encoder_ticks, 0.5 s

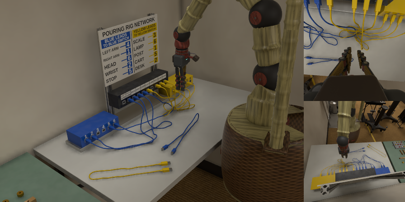R joints 29 12 26 104 0 37 -21, 485 -247 174, 2 -1 -100, -13 -99 1, 21. Torso joints 252. Base. Camera -66 1212 864, 40 -80 -44, -90 -42 -6
2375,2189,2339,3228,2051,2468,1805,21,252,0,0,2048

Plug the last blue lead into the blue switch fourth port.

2373,2127,2393,3339,2048,2379,1757,21,252,0,0,2048
